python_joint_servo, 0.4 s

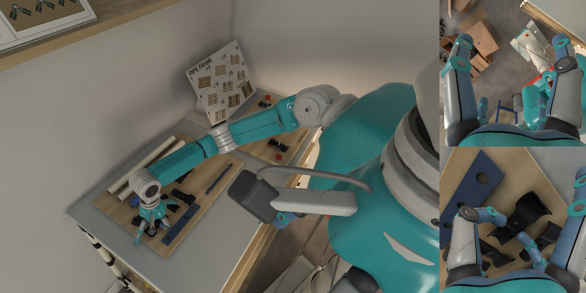R joints 17 48 -11 79 49 -91 77, 423 -505 818, 0 0 -100, 29 -96 0, 26, tips 0 -20 111, 93 0 111, 0 19 111, -92 0 112. L joints 132 18 -77 40 -56 115 -31, 418 -16 1393, 0 0 -100, 0 -100 0, 126, tips 0 73 123, 73 0 123, 0 -73 123, -73 0 123. Torso joints 523. Base. Camera 546 -26 1616, -45 -55 -70, -78 63 0
right.servo_j([0.299, 0.831, -0.185, 1.383, 0.856, -1.588, 1.347])
right.gripper.move(0.026)
right.move_thumb(0.000, -0.020, 0.111)
right.move_index(0.093, 0.000, 0.111)
right.move_middle(0.000, 0.019, 0.111)
right.move_ring(-0.092, 0.000, 0.112)
left.servo_j([2.310, 0.321, -1.336, 0.706, -0.984, 2.007, -0.547])
left.gripper.move(0.126)
left.move_thumb(0.000, 0.073, 0.123)
left.move_index(0.073, 0.000, 0.123)
left.move_middle(0.000, -0.073, 0.123)
left.move_ring(-0.073, 0.000, 0.123)
torso.move(0.523)
base.move(0.000, 0.000, 0.000)

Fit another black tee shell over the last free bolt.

right.servo_j([0.302, 0.866, -0.153, 1.457, 0.888, -1.663, 1.376])
right.gripper.move(0.011)
right.move_thumb(0.000, -0.014, 0.108)
right.move_index(0.087, 0.000, 0.116)
right.move_middle(0.000, 0.009, 0.106)
right.move_ring(-0.085, 0.000, 0.116)
left.servo_j([2.310, 0.322, -1.336, 0.707, -0.983, 2.007, -0.547])
